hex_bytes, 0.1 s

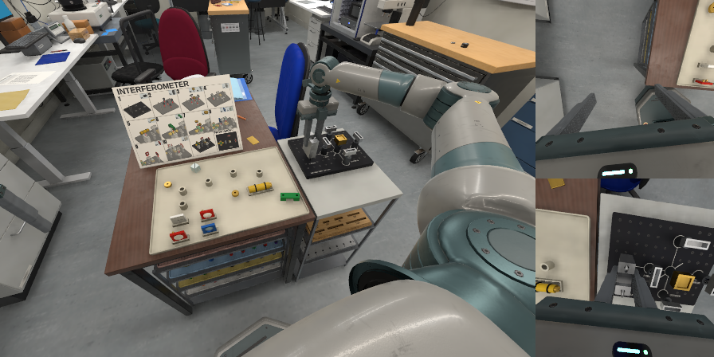R 168 504 648, -1 100 0, 96 1 26, 30. L -541 401 191, 0 100 0, 87 0 50, 128. Camera 1338, 0 74 67, 100 0 0

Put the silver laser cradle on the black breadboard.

800800816800800800FFF800800800800800800000
